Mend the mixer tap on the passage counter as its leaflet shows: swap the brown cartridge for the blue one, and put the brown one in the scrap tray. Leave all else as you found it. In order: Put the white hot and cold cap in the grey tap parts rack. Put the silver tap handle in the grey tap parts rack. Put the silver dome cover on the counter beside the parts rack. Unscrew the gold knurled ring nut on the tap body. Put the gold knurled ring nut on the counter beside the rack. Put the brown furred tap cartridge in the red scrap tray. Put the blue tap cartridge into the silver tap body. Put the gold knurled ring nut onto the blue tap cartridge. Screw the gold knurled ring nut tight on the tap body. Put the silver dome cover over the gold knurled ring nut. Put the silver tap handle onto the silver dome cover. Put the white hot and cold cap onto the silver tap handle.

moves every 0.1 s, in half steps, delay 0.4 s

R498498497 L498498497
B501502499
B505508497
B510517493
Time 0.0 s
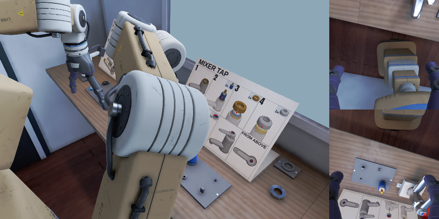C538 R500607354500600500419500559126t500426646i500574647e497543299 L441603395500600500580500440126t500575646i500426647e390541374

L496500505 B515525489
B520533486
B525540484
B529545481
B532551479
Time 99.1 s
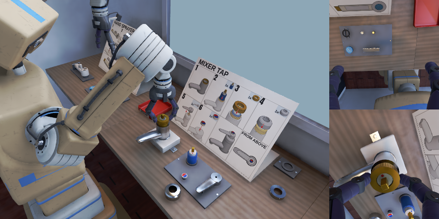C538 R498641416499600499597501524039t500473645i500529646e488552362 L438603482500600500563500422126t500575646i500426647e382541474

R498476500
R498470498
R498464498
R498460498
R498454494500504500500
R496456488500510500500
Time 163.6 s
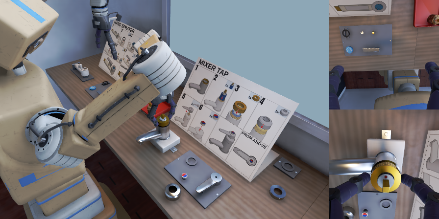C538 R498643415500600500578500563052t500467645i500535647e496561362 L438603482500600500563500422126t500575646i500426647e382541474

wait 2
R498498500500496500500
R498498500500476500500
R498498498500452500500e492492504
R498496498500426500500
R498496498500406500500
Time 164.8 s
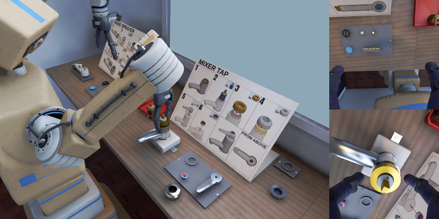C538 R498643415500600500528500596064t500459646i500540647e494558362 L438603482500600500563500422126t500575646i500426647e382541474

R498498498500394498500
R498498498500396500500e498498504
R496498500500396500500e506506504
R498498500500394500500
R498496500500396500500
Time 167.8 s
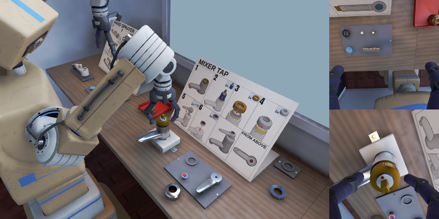C538 R498643415499600500598501521064t500459646i500540647e489552362 L438603482500600500563500422126t500575646i500426647e382541474

Rt500505500i500495500
Rt500505500i500495500
Rt500505500i500495500
Rt500505500i500495500
Rt500505500i500495500
Rt500505500i500495500
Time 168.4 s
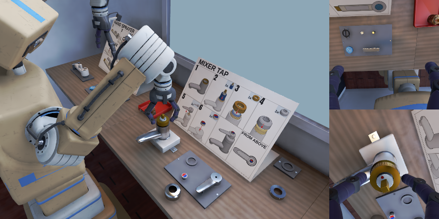C538 R498643415499600500598501521053t500465646i500535647e489553362 L438603482500600500563500422126t500575646i500426647e382541474

Rt500505500i500501500
Rt500507498i500489497
Rt500520493i500469489
Rt500531486i500453477
Rt500534484i500451474
Rt500534484i500451474
hold
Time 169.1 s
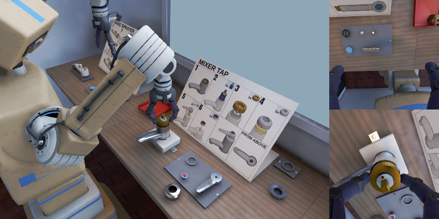C538 R498643415499600500598501521040t500473646i500530646e489553362 L438603482500600500563500422126t500575646i500426647e382541474

hold
R496496500500508500500
R496498500500520500500
R496498502500536500500
R496496502500554500500
R498496500500574500500
R498498500500592500500
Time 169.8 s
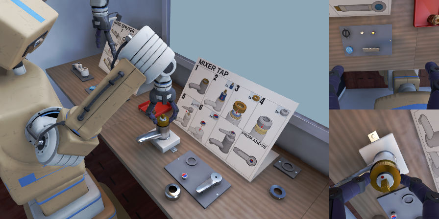C538 R498643415499600500599501514039t500474645i500529646e489553362 L438603482500600500563500422126t500575646i500426647e382541474

R498498500500604500500
R500496498500604500500
R500496498500604500500
R500498498498604500500e506510506
R500496496498606500500
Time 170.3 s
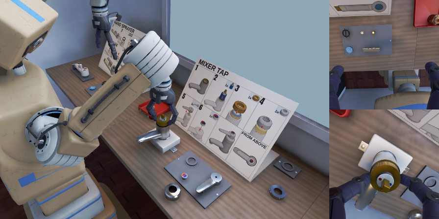C538 R497643415499600500584501445039t500474645i500529646e492556362 L438603482500600500563500422126t500575646i500426647e382541474

R500496496500602500500
R502496496500604498500
R502496494500604500500e498500504
R500498494500604500500
R500496492498604500500e496498504
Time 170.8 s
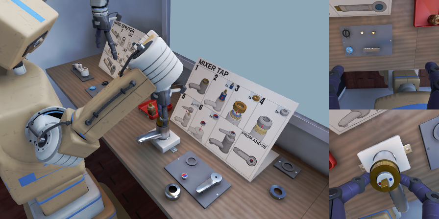C538 R497643416499600501504501400039t500473645i500528646e495559362 L438603483500600500563500422126t500575646i500426647e382541474

R500496492498604500500e496498504
R498496492498602500500
R498496492500606500500e498498502
R498496492498606500500
R496496492498602500500e500502504
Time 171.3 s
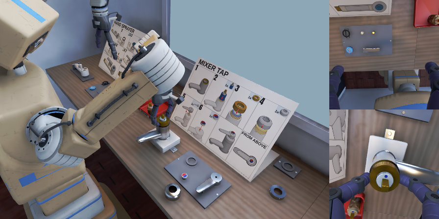C538 R498643417500600501421500438039t500473645i500528646e495559362 L438603483500600500563500422126t500575646i500426647e382541474

R496496492498602500500e498496502
R494496492500604500500
R494496492500604500500e502504504
R494496492498604502500e496498504
R492496494498604502500
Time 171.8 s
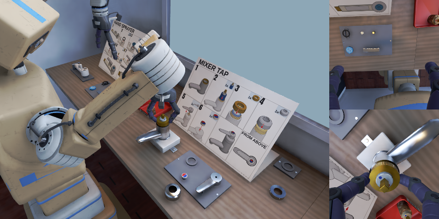C538 R499643416501600501404501529039t500473645i500528646e495559362 L438603482500600500563500422126t500575646i500426647e382541474

R492496494498602500500e500502504
R492496494500602500500e496498504
R490496496500604502500
R490496496500604502500e498500504
R490496498500602502500
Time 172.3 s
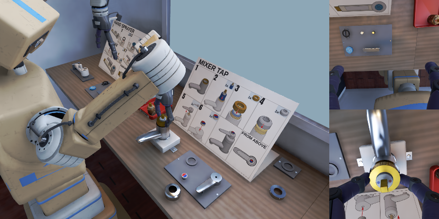C538 R499643416501600500468500595039t500473645i500528646e495559362 L438603482500600500563500422126t500575646i500426647e382541474

R490494498500600500500e502504508
R492494500500580502500
R492496500500558500500
R494496500500530500500
hold
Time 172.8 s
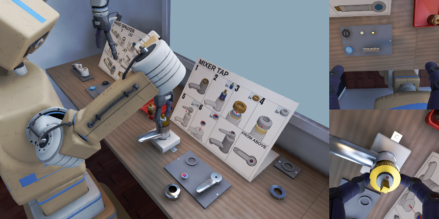C538 R499643415500600500558500581039t500473645i500529646e495560362 L438603482500600500563500422126t500575646i500426647e382541474

hold
Rt500526490i500461483
Rt500509498i500485497
R494496502t500499500i500501500
Rt500497500i500503500
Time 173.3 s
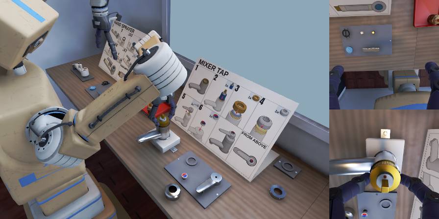C538 R498643415500600500578500563040t500473645i500529647e496561362 L438603482500600500563500422126t500575646i500426647e382541474

Rt500495500i500504500
Rt500488500i500510500
hold
Ri500506500
hold
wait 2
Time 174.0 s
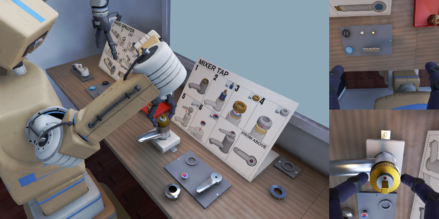C538 R498643415500600500578500563060t500461646i500538647e496561362 L438603482500600500563500422126t500575646i500426647e382541474

hold
R498498500500496500500
R498498500500478500500
R496498500500454500500
R496496500500422500500e488488504
R496496498500400500500
R496496498500390500500
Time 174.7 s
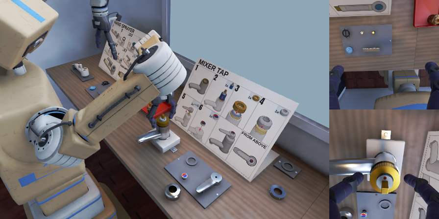C538 R498644415500600500573500568065t500459646i500540647e496561362 L438603482500600500563500422126t500575646i500426647e382541474

R498498500500388500500e488486506
R498498500500390500500
R498496498500390500500
R498496498500390500500
R498496498500388498500
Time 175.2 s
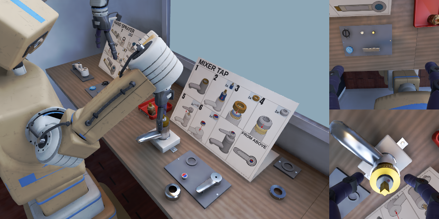C538 R498643416500600500495500600065t500459646i500540647e493557362 L438603482500600500563500422126t500575646i500426647e382541474

R498498500500390498500
R498496500500390500500e504506504
R498496500500388500500
R498498498500390500500e502504502
R498498498500390500500
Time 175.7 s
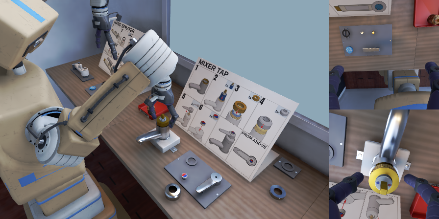C538 R498643416501600500412501548065t500459646i500540647e490554362 L438603482500600500563500422126t500575646i500426647e382541474

R498498500500390500500e500502504
R498496500500388500500e504506504
R498498500500392500500
R498498500500416500500
R498496498500442500500e504506502
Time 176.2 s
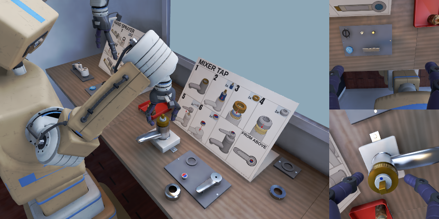C538 R498643416500600500414500450065t500459646i500540647e491555362 L438603482500600500563500422126t500575646i500426647e382541474

R498496498502470500500
hold
hold
R496498500
Rt500505501i500495500
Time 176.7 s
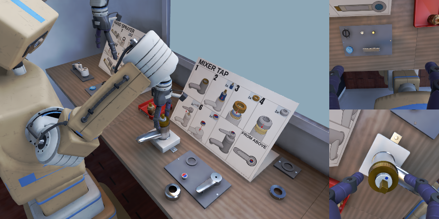C538 R498643416499600501464500407065t500459646i500540647e492556362 L438603482500600500563500422126t500575646i500426647e382541474

hold
Rt500505500i500495500
Rt500505500i500495500
Rt500505500i500495500
Rt500505500i500495500
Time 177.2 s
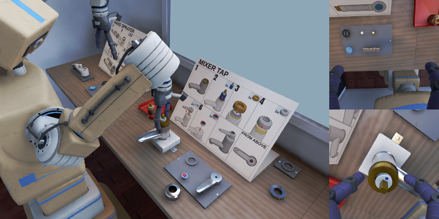C538 R498643416499600501464501407058t500462646i500537647e492556362 L438603482500600500563500422126t500575646i500426647e382541474

Rt500505500i500495500
Rt500501500i500494500
Ri500494500
Rt500502499i500498499
Rt500516496i500480494
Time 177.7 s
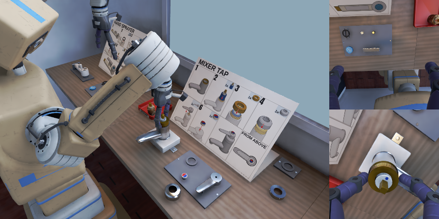C538 R498643416499600501464501407045t500469646i500531647e492556362 L438603482500600500563500422126t500575646i500426647e382541474

Rt500529489i500463483
Rt500537483i500452473
Rt500536484
Ri500452473
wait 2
R498494498500516498500
R498494498500534498500
R498496498500550500500
R498496498500560500500
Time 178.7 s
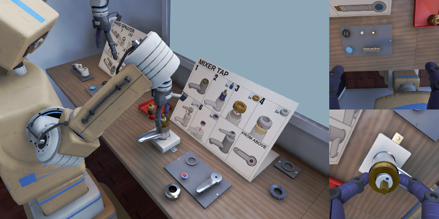C538 R498644416499600501464500407039t500472645i500527646e492556362 L438603482500600500563500422126t500575646i500426647e382541474

R498494498500564500500
R496496498500564500500
R496496498500566500500
R498494498500566500500
R498494498500562500500
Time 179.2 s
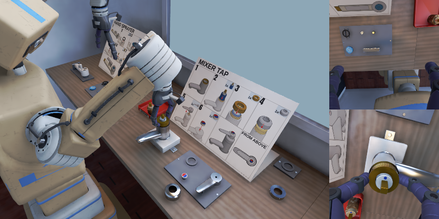C538 R498644416500600501427500432039t500472645i500527646e493558362 L438603482500600500563500422126t500575646i500426647e382541474

R496494496500558500500
R496494496500552500500e496498504
R496494498500548500500e490488504
R496494498500542500500
R496496498500536500500
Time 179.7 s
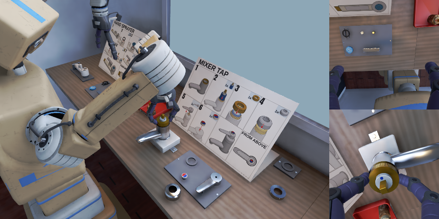C538 R498644416500600501401500484039t500472645i500527646e496560362 L438603482500600500563500422126t500575646i500426647e382541474

R496496498500522500500
hold
hold
R496494498498512500500
R496494498498528500500
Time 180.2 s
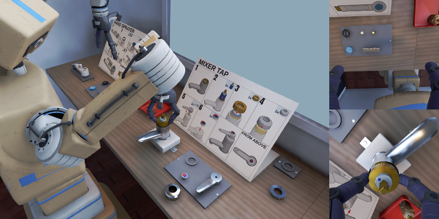C538 R498644416500600501402500519039t500472645i500527646e495560362 L438603482500600500563500422126t500575646i500426647e382541474

R496496496500538500500
R496496496500544500500e500500500
R496496496500546500500e492490504
R496496498500546500500
R496494498500542500500
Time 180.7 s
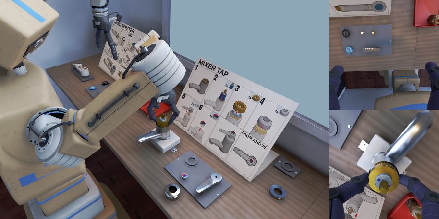C538 R498644416500600500407500536039t500472645i500527646e496560362 L438603482500600500563500422126t500575646i500426647e382541474

R496494498500538500500
R496494498500530500500
R496494498500524500500
hold
hold
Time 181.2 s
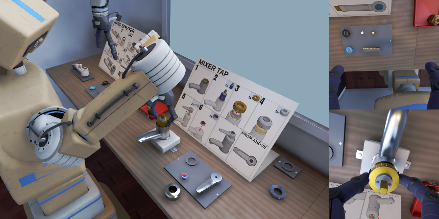C538 R498644416500600500428500570039t500472645i500527646e495560362 L438603482500600500563500422126t500575646i500426647e382541474

hold
R496494498500510500500e494496506
R496494498500520500500
R496494498500524500500
R496494498500526500500e494496506
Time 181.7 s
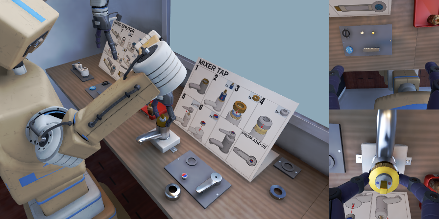C538 R498644416500600500436500577039t500472645i500527646e496560362 L438603482500600500563500422126t500575646i500426647e382541474

R496494498498528500500
R496494498500530500500e492492506
R496494498500526500500
R496494498500522500500
hold
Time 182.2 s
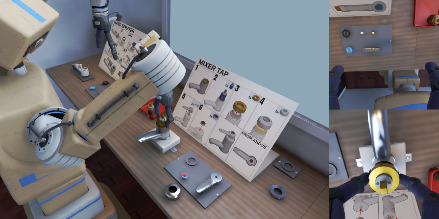C538 R498644416500600500453500588039t500472645i500527646e495559362 L438603482500600500563500422126t500575646i500426647e382541474

hold
hold
R496494498500512498500
R496494496500522500500
R496494496500528500500
